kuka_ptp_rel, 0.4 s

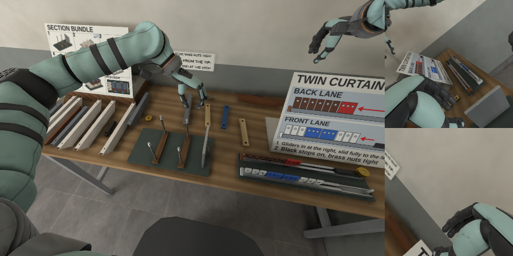R joints 95 72 -67 97 91 -76 69, 606 -232 339, 20 2 -98, 97 9 21, 26, tips 13 20 105, 18 58 106, 4 59 105. L joints 79 57 -60 93 144 -80 -14, 469 90 220, -17 -8 -98, -4 100 -8, 22, tips 13 -22 105, 18 -57 106, 3 -57 105. Torso joints 269. Base. Head 12 46. Camera 124 14 550, 61 14 -78, 20 -98 -2

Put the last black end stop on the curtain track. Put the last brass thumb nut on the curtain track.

R: PTP_REL {A1 -0.07, A2 0.09, A3 0.03, A4 0.01, A5 0.02, A6 0.09, A7 -0.10}
R: GRIP(26.0)
L: PTP_REL {A1 0.07, A2 -0.08, A3 -0.04, A4 -0.01, A5 -0.06, A6 0.02, A7 0.08}
L: GRIP(22.5)
SET_base({forward 0.0, left 125.8, turn_left 0.00})
